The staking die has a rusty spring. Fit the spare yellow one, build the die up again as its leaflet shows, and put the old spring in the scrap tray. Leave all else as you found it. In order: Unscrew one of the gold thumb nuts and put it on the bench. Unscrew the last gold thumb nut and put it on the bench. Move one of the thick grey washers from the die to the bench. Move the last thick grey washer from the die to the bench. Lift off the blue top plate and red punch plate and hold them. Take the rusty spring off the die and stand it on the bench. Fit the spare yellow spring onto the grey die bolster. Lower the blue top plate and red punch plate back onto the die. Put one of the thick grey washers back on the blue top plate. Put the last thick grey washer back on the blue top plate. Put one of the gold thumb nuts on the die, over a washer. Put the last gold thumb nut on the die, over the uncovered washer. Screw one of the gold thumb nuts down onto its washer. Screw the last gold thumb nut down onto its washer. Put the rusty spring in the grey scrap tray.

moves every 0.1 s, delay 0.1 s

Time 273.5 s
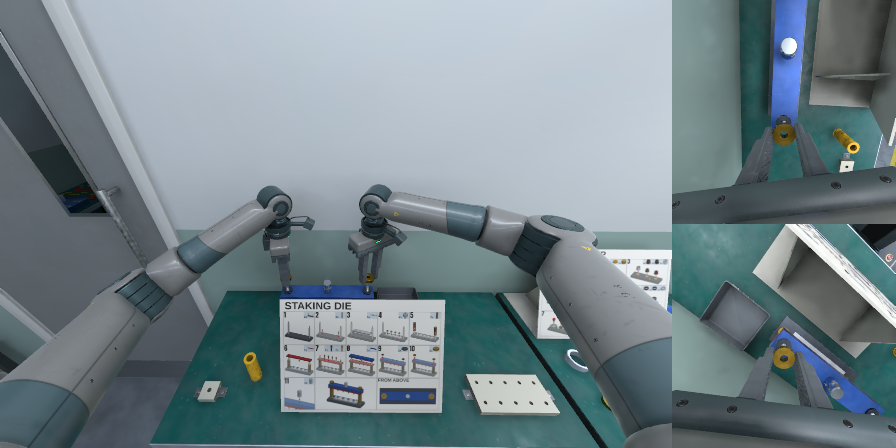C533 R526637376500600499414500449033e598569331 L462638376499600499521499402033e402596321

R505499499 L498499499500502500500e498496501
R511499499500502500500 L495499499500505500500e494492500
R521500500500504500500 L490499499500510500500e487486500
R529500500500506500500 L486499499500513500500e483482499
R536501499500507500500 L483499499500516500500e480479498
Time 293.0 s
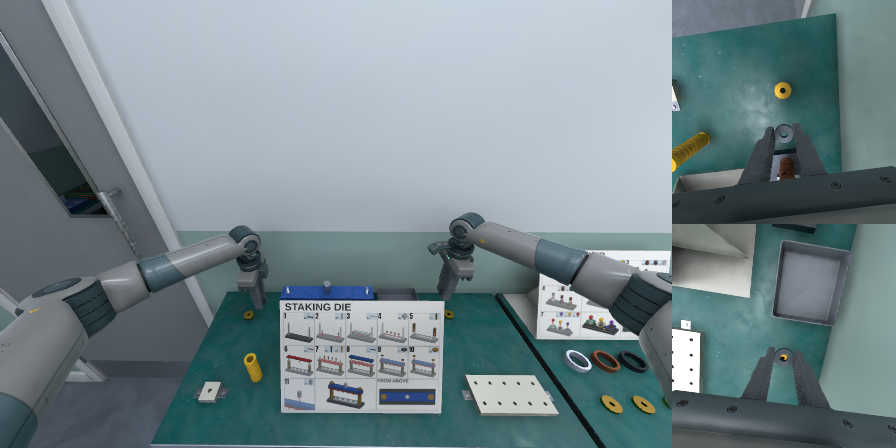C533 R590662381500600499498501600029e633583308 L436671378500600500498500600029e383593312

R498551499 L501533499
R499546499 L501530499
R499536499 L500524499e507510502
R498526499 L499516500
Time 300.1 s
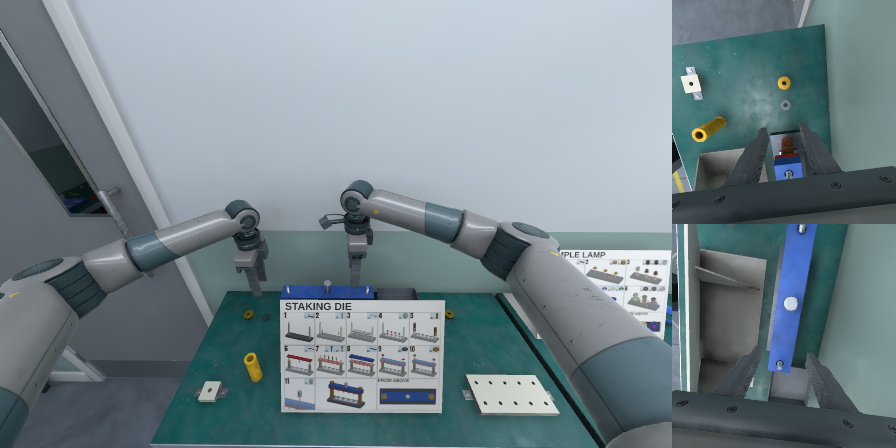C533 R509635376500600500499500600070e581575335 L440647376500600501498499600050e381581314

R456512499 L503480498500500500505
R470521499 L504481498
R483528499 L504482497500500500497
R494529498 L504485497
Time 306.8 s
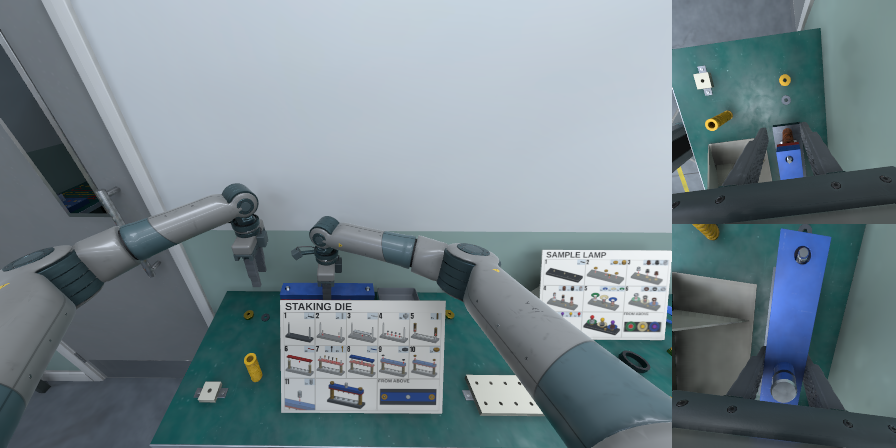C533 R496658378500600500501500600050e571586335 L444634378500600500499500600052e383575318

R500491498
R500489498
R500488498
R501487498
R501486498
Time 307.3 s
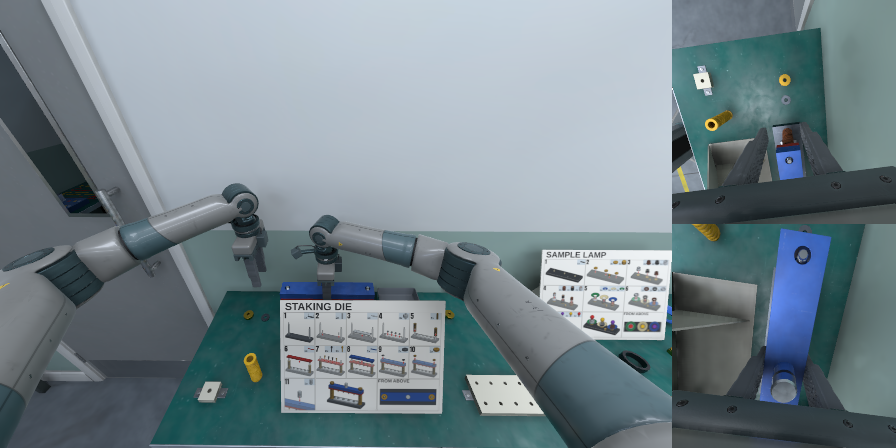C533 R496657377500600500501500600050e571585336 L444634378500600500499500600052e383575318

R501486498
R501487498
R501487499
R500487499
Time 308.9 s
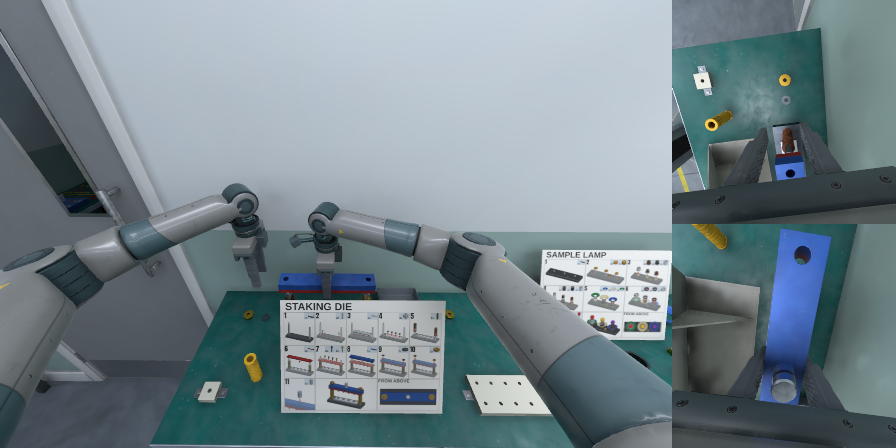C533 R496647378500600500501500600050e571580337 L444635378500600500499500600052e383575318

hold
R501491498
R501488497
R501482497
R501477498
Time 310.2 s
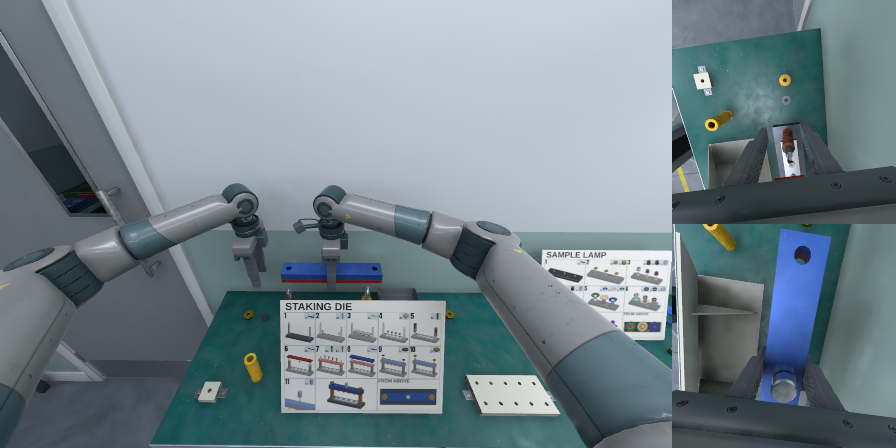C533 R502636377500600500501500600050e578573337 L444635378500600500499500600052e383575318

R525494498
R525494498 L501499498
R525495498 L505500498
R525495499 L509501498
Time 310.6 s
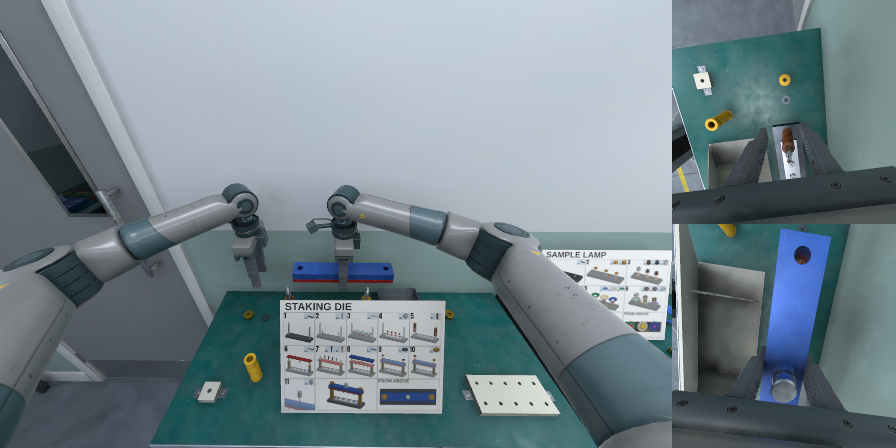C533 R509636377500600500501500600050e584574336 L444635378500600500499500600052e383575318

R525494499 L516503498
R524493499 L522504498
R524493499 L527506498
R522493498 L529507498500500500503e522504513
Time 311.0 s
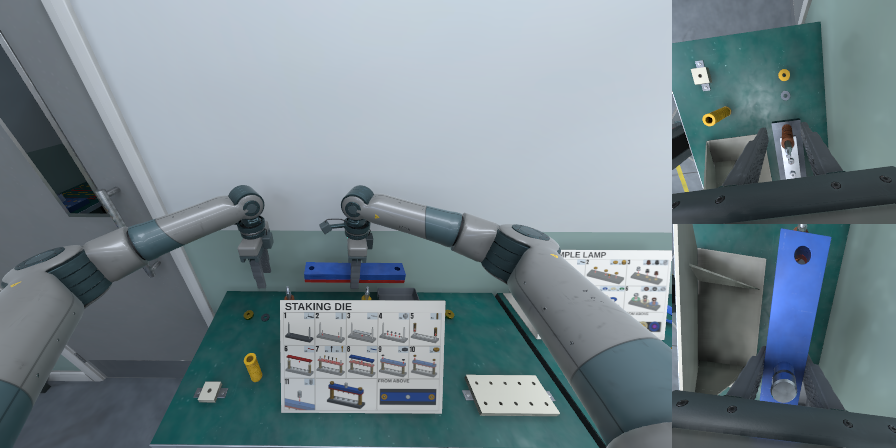C533 R519636378500600500501500600050e593574334 L450636378500600500499500600052e388576321

R518493498 L528508499e522504512
R511494498 L527509500500500500496
R506494499 L522514499
L517519498
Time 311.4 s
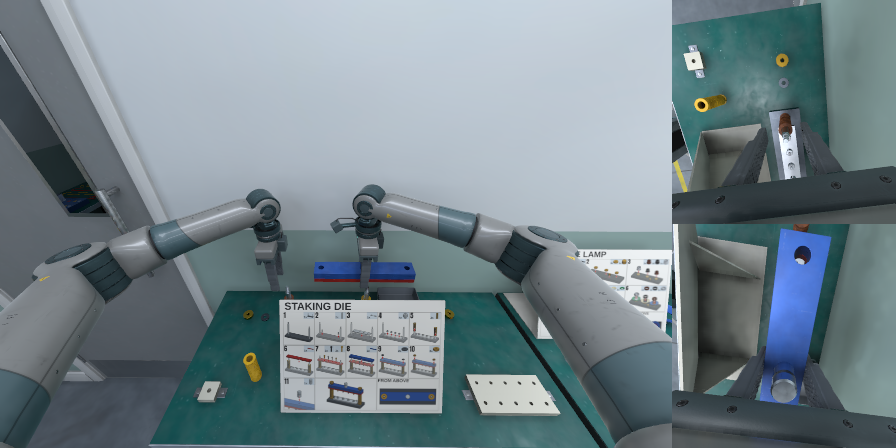C533 R524635378500600500501500600050e597573333 L458639378500600500499500600051e393577324

L510522498
L506523498
L503520498
L503515498
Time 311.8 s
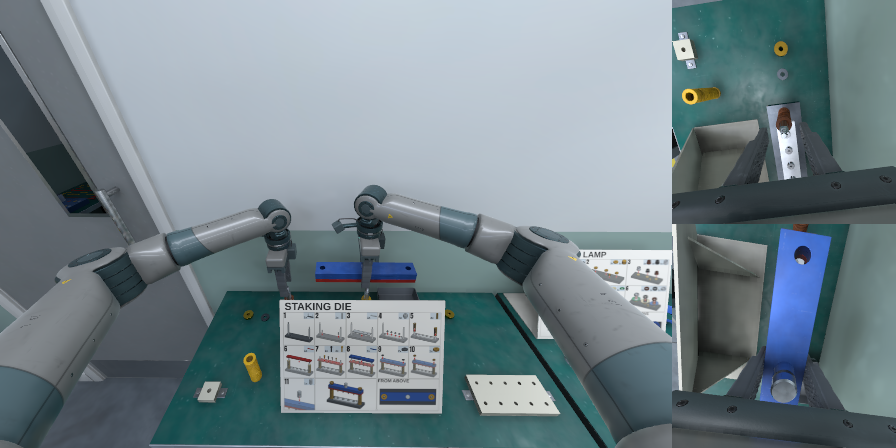C533 R525636378500600500501500600050e597573332 L463647378500600500499500600051e397581325

hold
L501503498
hold
hold
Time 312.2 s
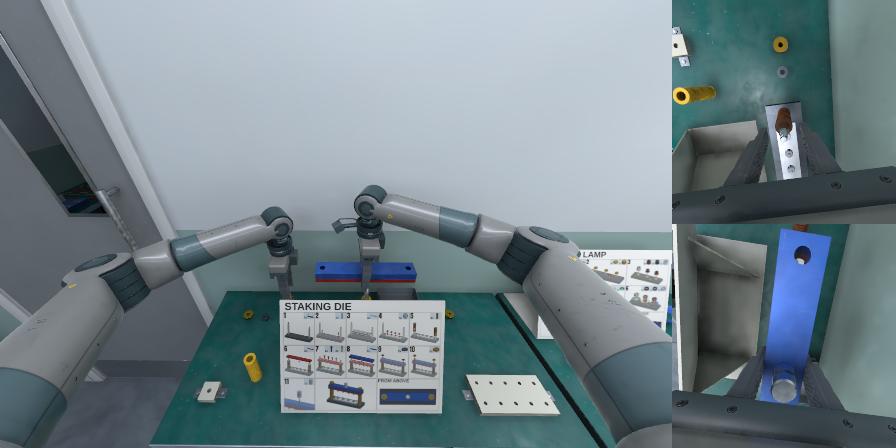C533 R525636378500600500501500600050e597573333 L464651378500600500499500600051e397584324

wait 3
R499493498 L500498498
L499497498
hold
hold
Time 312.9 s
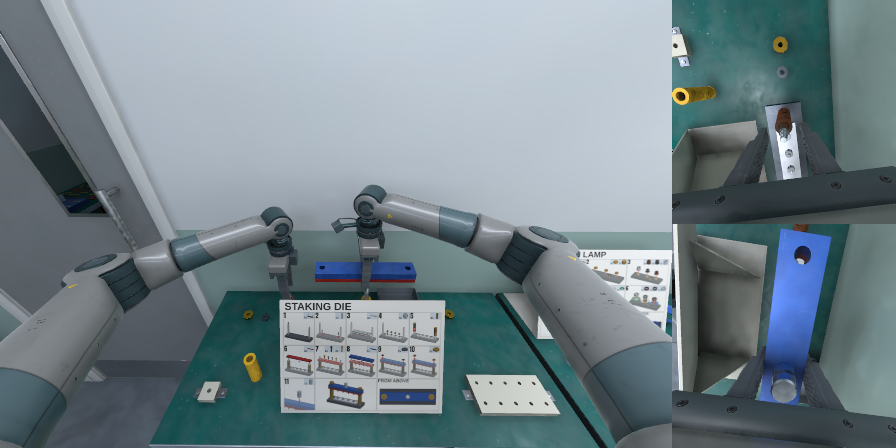C533 R524636378500600500501500600050e597573333 L464651378500600500499500600051e397584324

hold
R500494498 L501503498
L501507498500500500503
L501513498
L500517499501500500495
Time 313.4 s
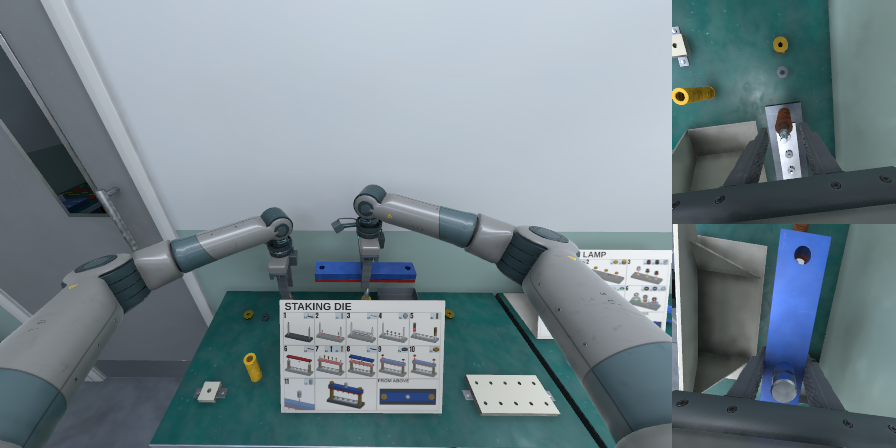C533 R524636378500600500501500600050e597573333 L464653378500600500499500600054e397585324

L500521499501500500495
L500522499
L501521499500500500496
L500517499
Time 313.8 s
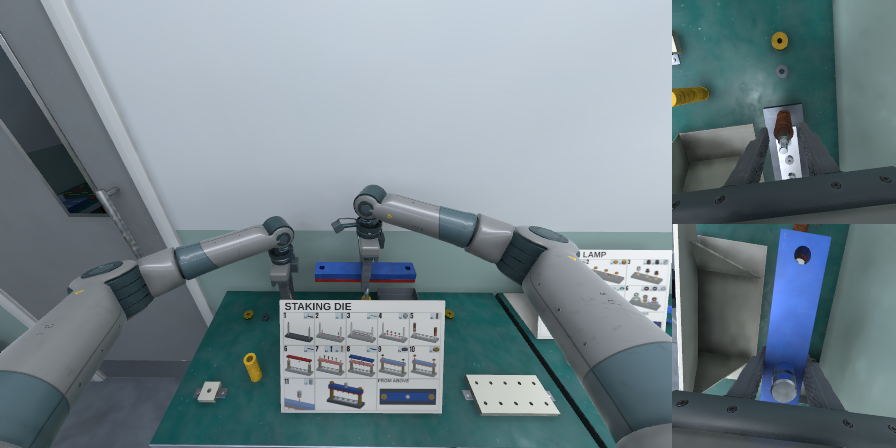C533 R524636378500600500501500600050e597573333 L464660378500600500499500600049e398588323

L500512498
L500507498
L500503498
hold
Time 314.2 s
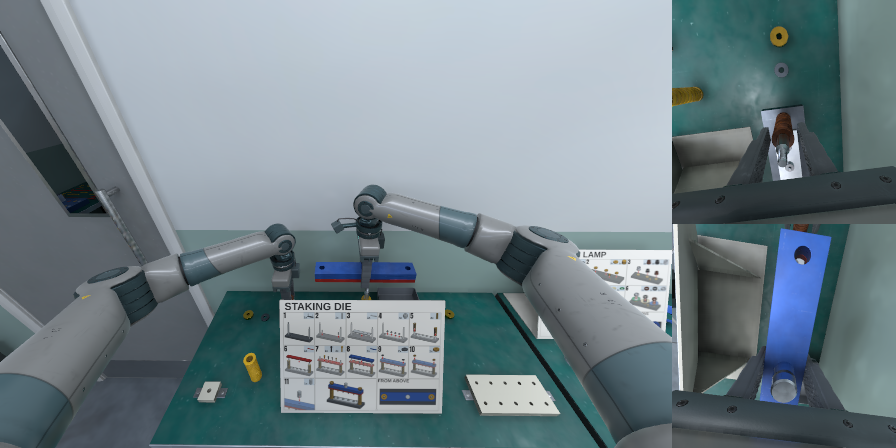C533 R524636378500600500501500600050e597573333 L464665378500600500499500600044e399591323

L500499498500500500503
L500498498500500500495
L500498498500500500495
L500498499501500500495
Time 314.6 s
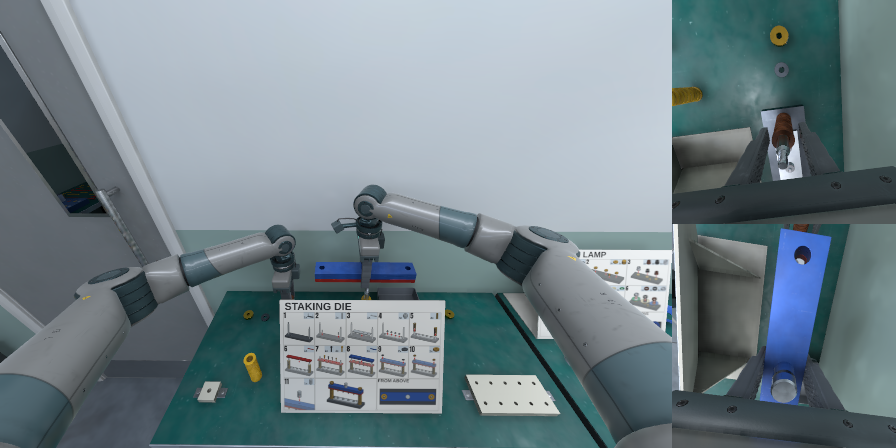C533 R524636378500600500501500600050e597573333 L464666378500600500499500600039e399591323

L500498499501500500495
hold
L500499498500500500495
hold
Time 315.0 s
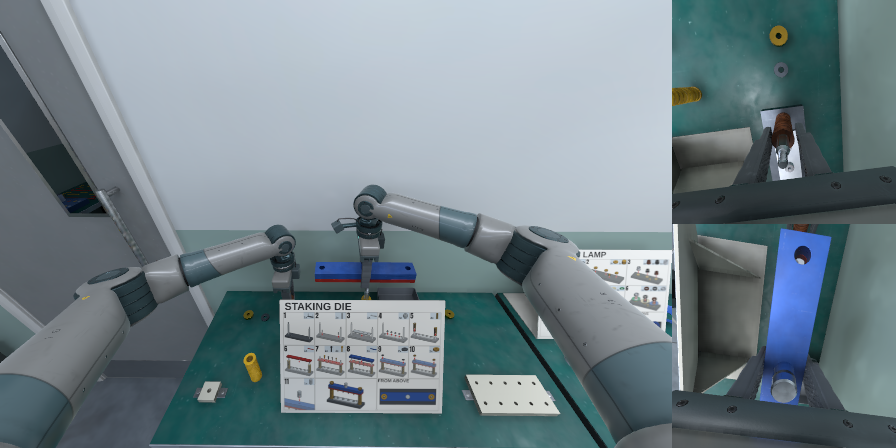C533 R524636378500600500501500600050e597573333 L464665378500600500499500600031e399591323

L500499498500500500495
hold
L500498499500500500495
hold
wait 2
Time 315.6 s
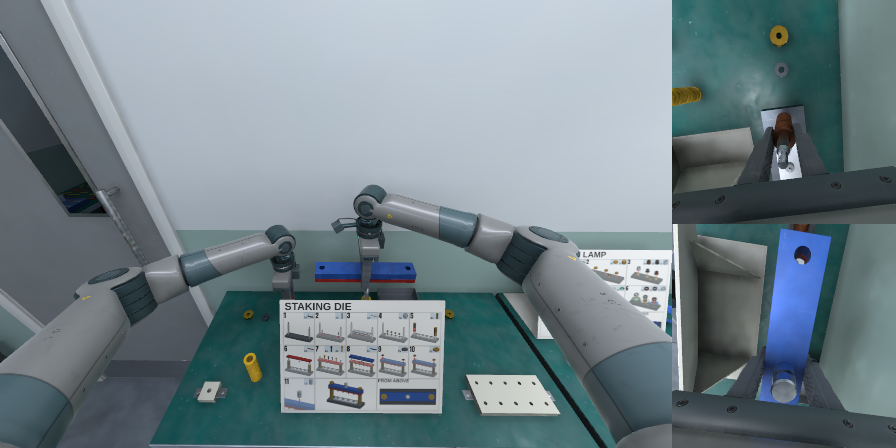C533 R524636378500600500501500600050e597573333 L464666378500600500499500600030e399591323

hold
L500496498
L500494498
L500489498
L499485498e500491503
L499480498
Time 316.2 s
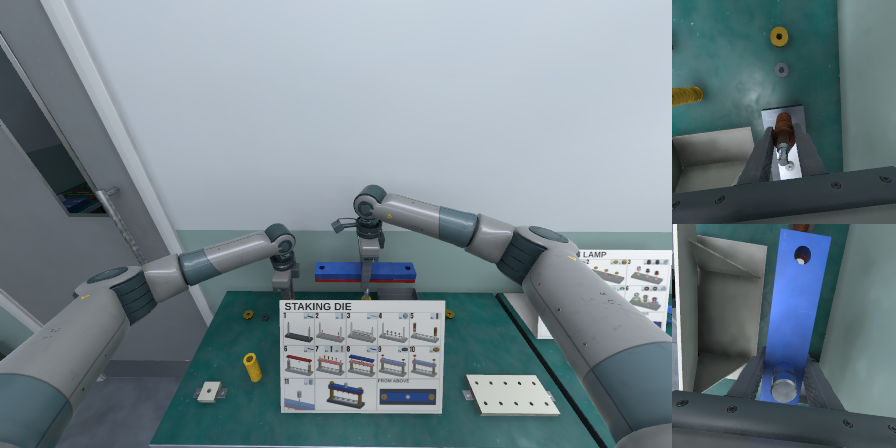C533 R524636378500600500501500600050e597573333 L464664378500600500499500600030e399591323

L500475499
L501472499
L501469499
L501467498
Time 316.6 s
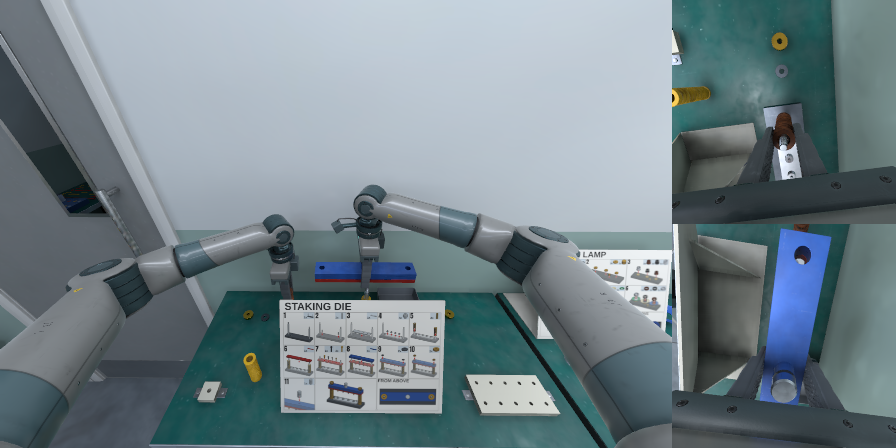C533 R524636378500600500501500600050e597573333 L464654378500600500499500600030e398585324

L501465498
L501464498
L501464498
L500464498
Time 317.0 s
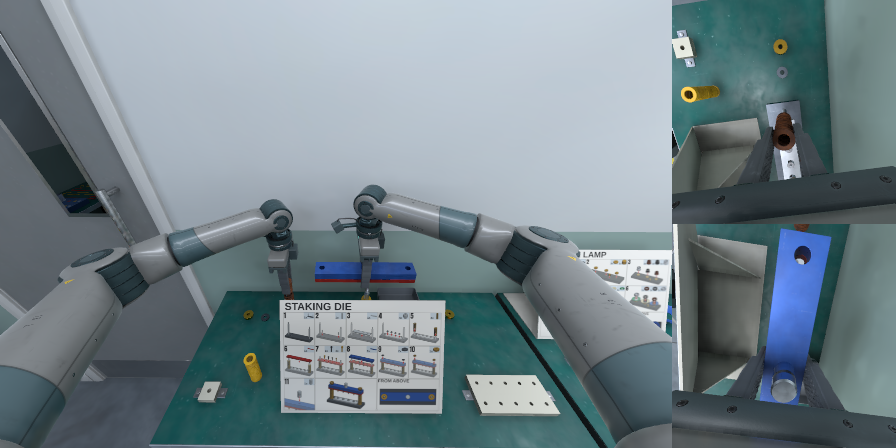C533 R524636378500600500501500600050e597573333 L464643378500600500499500600030e397580325

L500464498
L499466498
L499469498e502483504
L500472498e501484503
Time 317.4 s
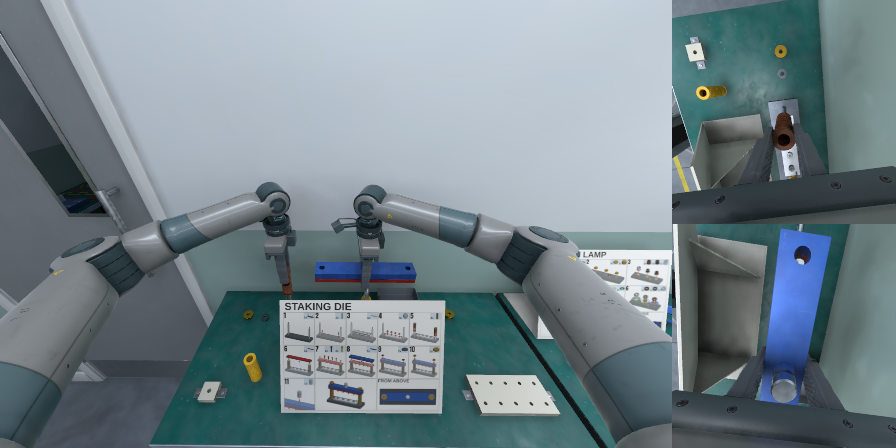C533 R524636378500600500501500600050e597573333 L464633378500600500499500600030e397575326

L500476498
L500480498
L500485499
L500489499
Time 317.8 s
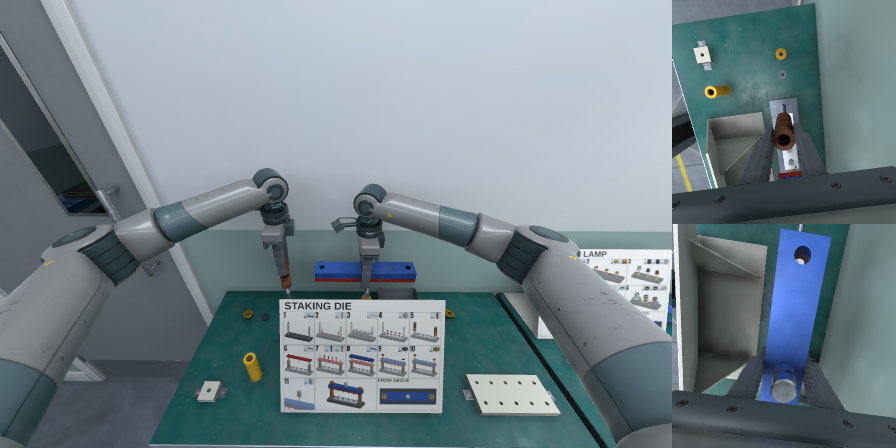C533 R524635378500600500501500600050e597573333 L464624378500600500499500600030e397569327

L500492498
hold
hold
hold
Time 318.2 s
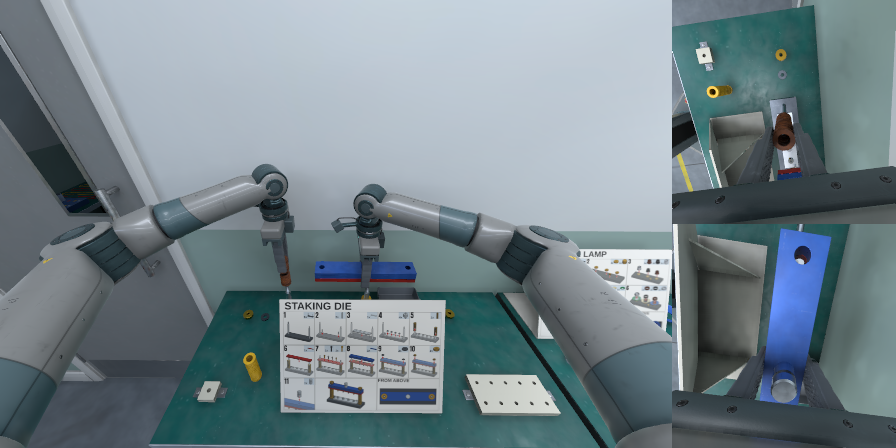C533 R524635378500600500501500600050e597573333 L464622378500600500499500600030e397568327

L494498496
L487498493
L475497489
L466498485
L460502481
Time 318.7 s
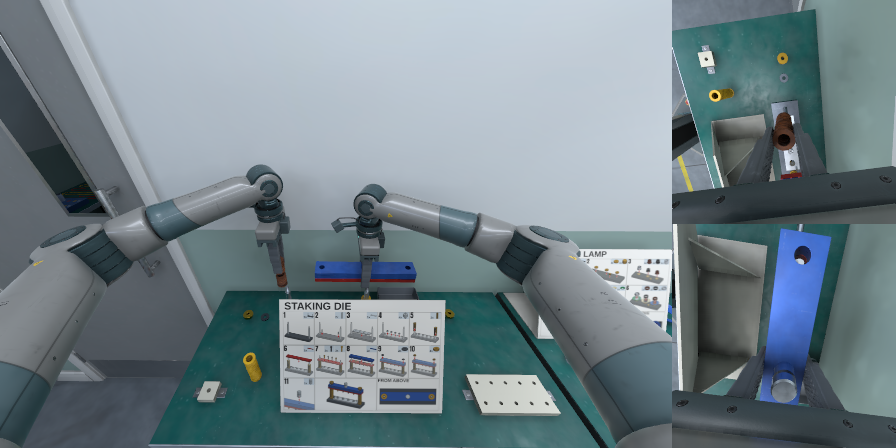C533 R524635378500600500501500600050e597573332 L458622376500600500499500600030e390569323

L460509478
L462517476
L466523474
L468527473
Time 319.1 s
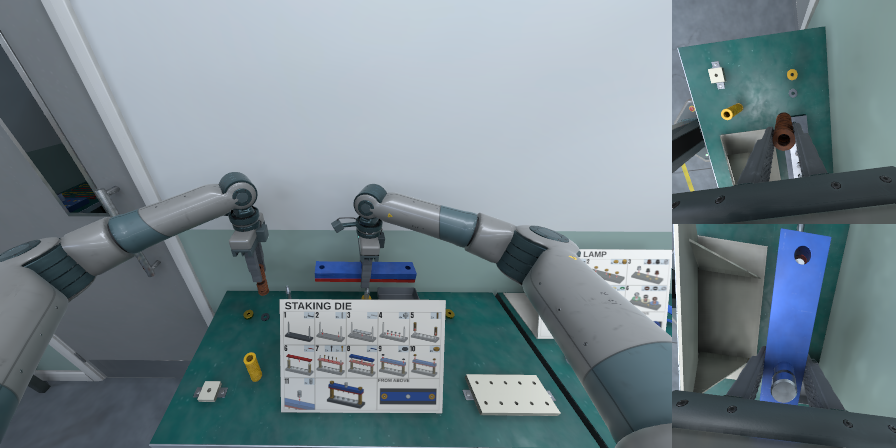C533 R525635378500600500501500600050e597573333 L446626370500600501499499600030e380571317

L469529472
L468529471e472511471
L468529472e473509470
L469529472
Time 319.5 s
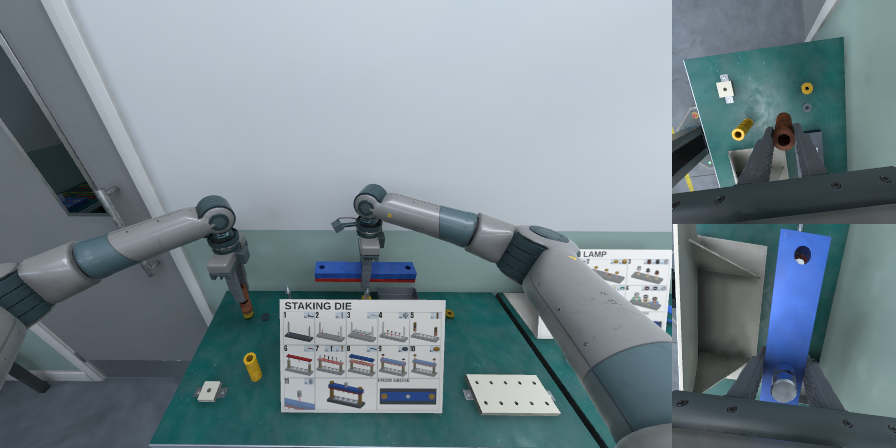C533 R525635378500600500501500600050e597573333 L435636361500600500499500600030e369576306

L472531475
L480535481
L488540488
L496542493
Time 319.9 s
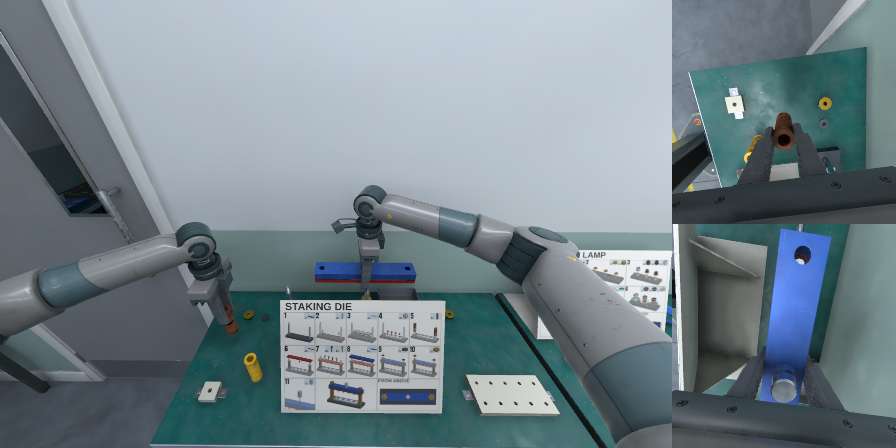C533 R525636378500600500501500600050e597574333 L424651352500600500499500600030e360582295

L500541496500500500500
L502533498
L501523498
L501511498
